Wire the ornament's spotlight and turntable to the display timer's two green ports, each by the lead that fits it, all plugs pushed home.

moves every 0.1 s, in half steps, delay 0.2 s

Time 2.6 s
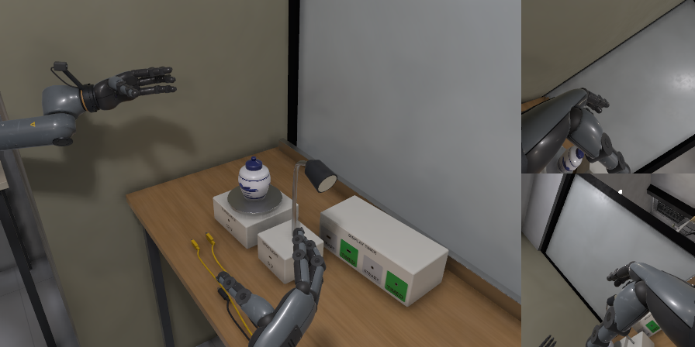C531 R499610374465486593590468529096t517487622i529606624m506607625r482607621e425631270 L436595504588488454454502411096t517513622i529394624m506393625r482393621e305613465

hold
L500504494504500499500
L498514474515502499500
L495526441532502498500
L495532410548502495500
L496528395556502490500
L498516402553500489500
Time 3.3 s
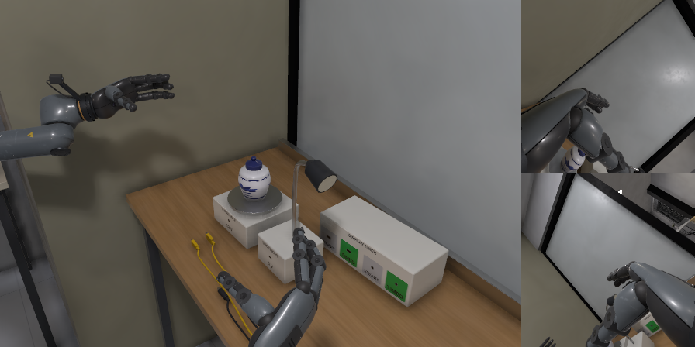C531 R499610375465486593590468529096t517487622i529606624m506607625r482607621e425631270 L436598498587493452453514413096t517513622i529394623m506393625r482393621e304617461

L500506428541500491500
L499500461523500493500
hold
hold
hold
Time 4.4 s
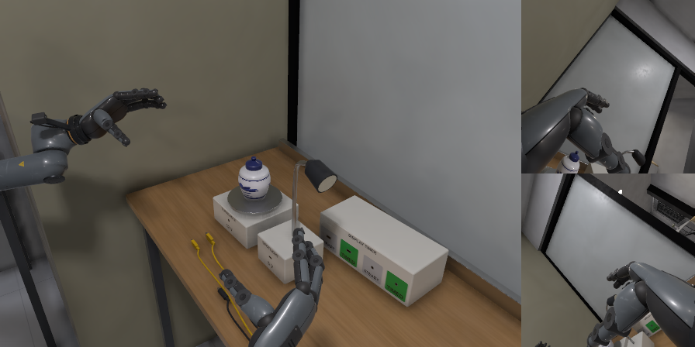C531 R499610374465486593590468529089t517496624i529605624m506598625r483600622e425631270 L435602476588505452457551426096t517513622i529394623m506393625r482393621e304628447

Rt504531494r501485500
Rt505527493i500504499r501485499
Rr501486498
Rr501486497
Ri500501500r501486496
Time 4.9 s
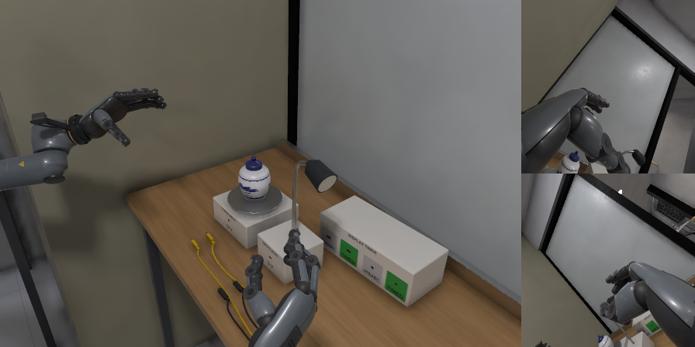C531 R499610374465486593590468529037t517539622i528600625m506586624r485579624e425631270 L435602476588505452457551426096t517513622i529394623m506393625r482393621e304628447

Rr501487495
Ri500499500r501487495
Ri500498500r501487494
R501502503i500497501r501488493
R505510510497504501500i499495501r501488493
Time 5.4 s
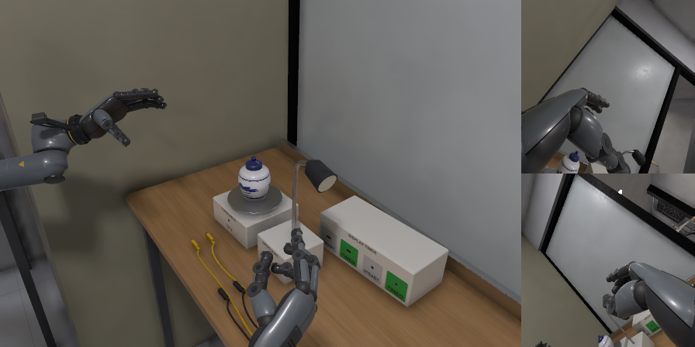C531 R499610374465486593590468529025t520553618i529603624m506585624r487556618e425631270 L435602476588505452457551426096t517513622i529394623m506393625r482393621e304628447

R509522522494508504500i499495501r501489492
R514534534492512506500i500498500r501490491
R516546546488514504500i500497500r501490491
R516556558483516507500i500497500r501491490
R514566570478518507500i500496500r501492490
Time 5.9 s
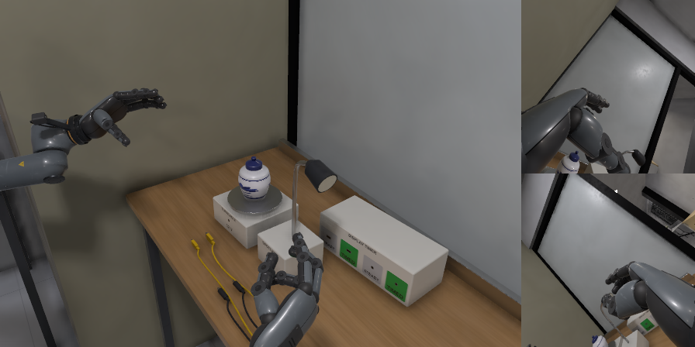C531 R501615379471489595593472525021t520553618i528597626m506585624r488537606e425634272 L435602476588505452457551426096t517513622i529394623m506393625r482393621e304628447

R509572579474518508500i500496500r500495492
R498578590470518507500i500495500r500497493
R487582599466516505500i500495500r500499495 L500500500
R474582607460514505500i500495500r500499495
R458578610457510502500i500496499r500500496e519530568
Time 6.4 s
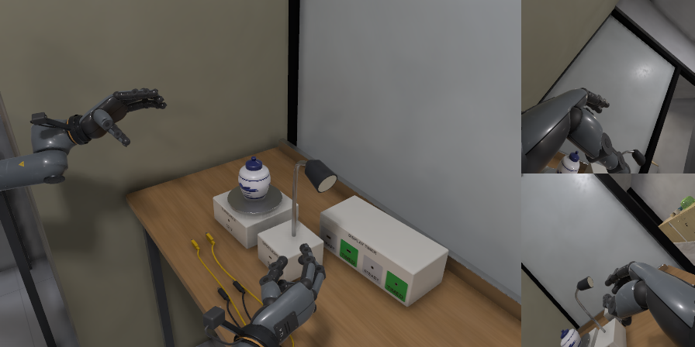C531 R505632397485505599597481516019t520553618i528592626m506585624r489527593e428643284 L435602476588505452457551426096t517513622i529394623m506393625r482393621e304628447

R442572607454506499500i500497499r500500496e514528575
R426562604451504496500i500498499r500500496e518522578
R415552598450500491500i500499500r500501496e519516581
R407540584450498487500r500501496e519512581
R403528572450496485500r500501496e516506582
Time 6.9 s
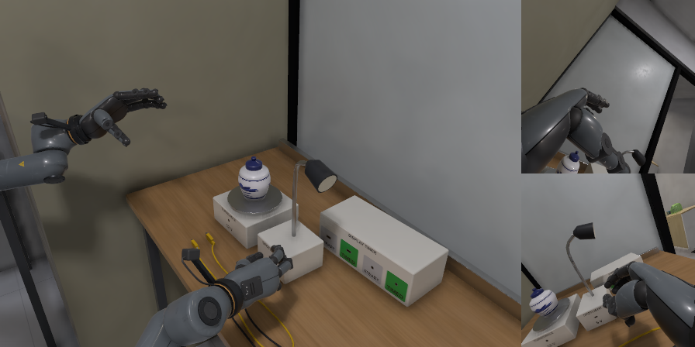C531 R492657429494546588599489512016t520553618i527585625m506585624r489526586e433651304 L435602476588505452457551426096t517513622i529394623m506393625r482393621e304628447

R402516557451494481500r500501496e512502580
R403506543455494478500r500501496e510498575
R405498529457494477500r500501496e509494573
R414490517462496476500r500501496e506492568
R423486507466496476500r500501496e504490563
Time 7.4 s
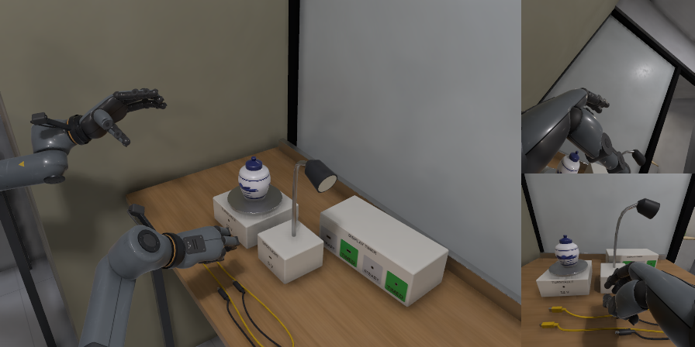C531 R466665447502581558596481522015t520553618i527585625m506585624r488528579e437652326 L435602476588505452457551426096t517513622i529394623m506393625r482393621e304628447

R432484502468496476500r500502496e500490555
R442482497474498478500r500502497e498490548
R452482492479498482500r500502497e500490538
R463484491484498486500r500502497e498492529
R473488493489500490500r500502496e498494523
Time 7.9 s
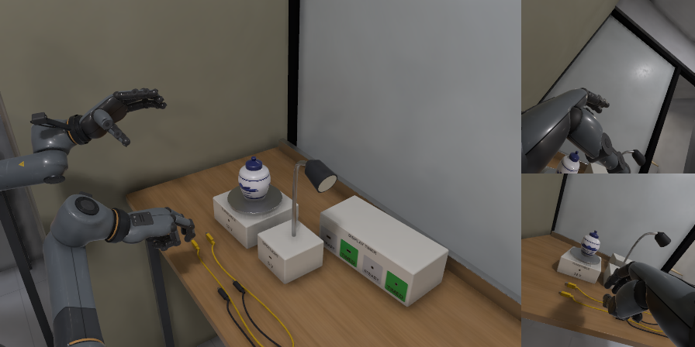C531 R446662449521593531589469533015t520553618i527585625m506585624r488530573e438650342 L435602476588505452457551426096t517513622i529394623m506393625r482393621e304628447

R483492494492500493500r500502497
R492496497
hold
hold
hold
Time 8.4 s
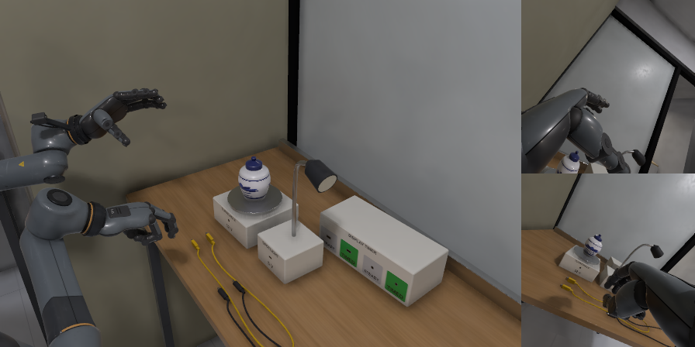C531 R440659447529593521586464537015t520553618i527585625m506585624r488533568e437649347 L435602476588505452457551426096t517513622i529394623m506393625r482393621e304628447

B504500502
B516500508
B531500516
B544501523
B553501527
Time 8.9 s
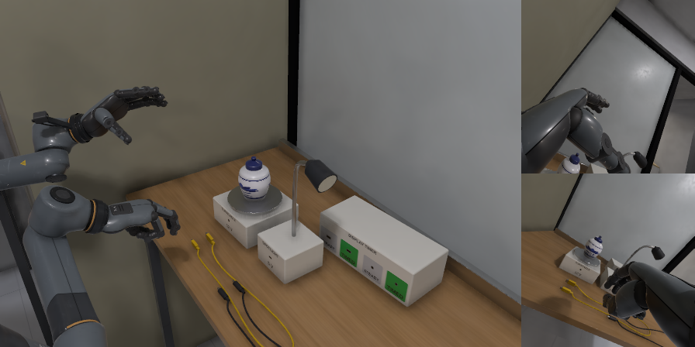C531 R441658448529593522585464538015t520553618i527585625m506585624r488533568e440649349 L435602477588505453458552426096t517513622i529394623m506393625r482393621e306628448

B556502528
B554501528
L494498498 B549501525
R496498499 B539501519
B526501513
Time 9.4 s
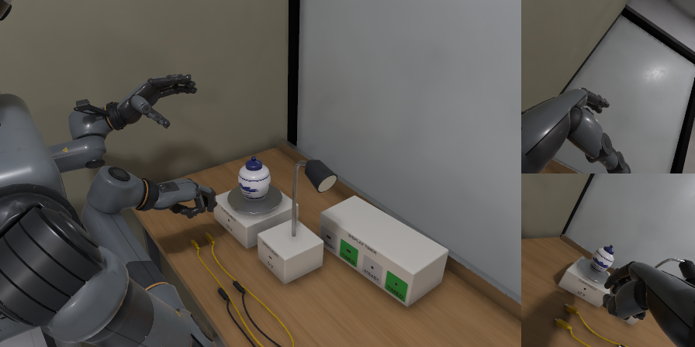C531 R460659471526593525581465547015t520553618i527585625m506585624r488533568e466649369 L451603499593505463465551421096t517513622i529394623m506393625r482393621e323628454

R497498497
L494496494
hold
hold
hold
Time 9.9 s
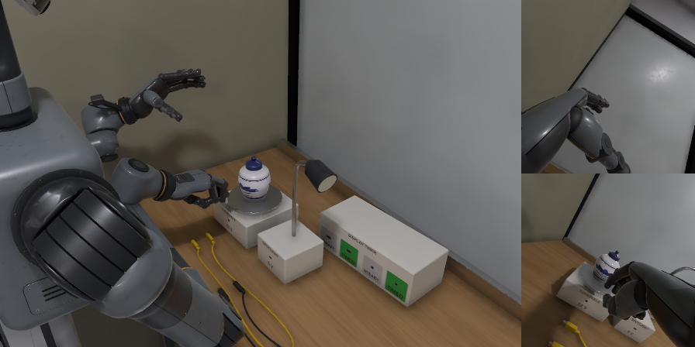C531 R464659478526593526579465549015t520553618i527585625m506585624r488533568e477649378 L455602506594505466468552420096t517513622i529394623m506393625r482393621e330628458

hold
hold
hold
hold
hold
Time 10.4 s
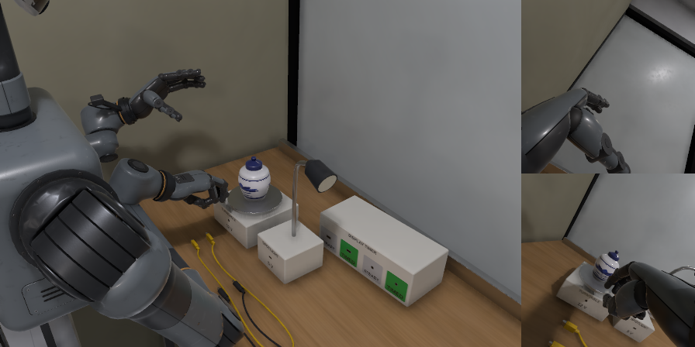C531 R464659478526593525580465549015t520553618i527585625m506585624r488533568e477649378 L455602506594505466468551420096t517513622i529394623m506393625r482393621e330628458

R500518500502498501500
R498536499503494499500
R497554497503494499500
R496564494503496499500
R501562498500502500500
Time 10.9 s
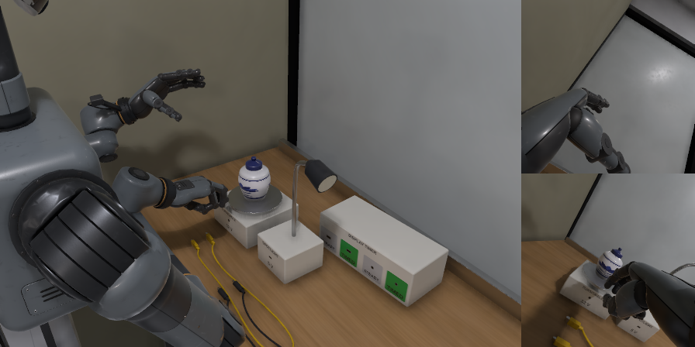C531 R464664478526593527578464551015t520553618i527585625m506585624r488533568e477649376 L455602506594505466468551420096t517513622i529394623m506393625r482393621e330628458

R503554503497508503500e493502502
R503538503e496500505
R504524501
R500512500
hold
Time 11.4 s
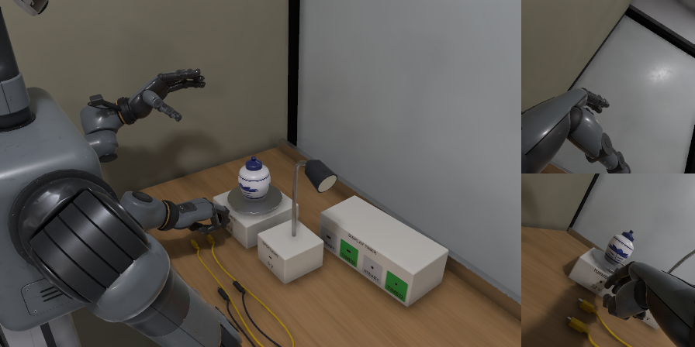C531 R464678478525593526580465549015t520553618i527585625m506585624r488533568e476650374 L455602506594505466468551420096t517513622i529394623m506393625r482393621e330628458

R500500500
hold
R500500500
R494508506498500499500
R488518511
R488526511
R493532508
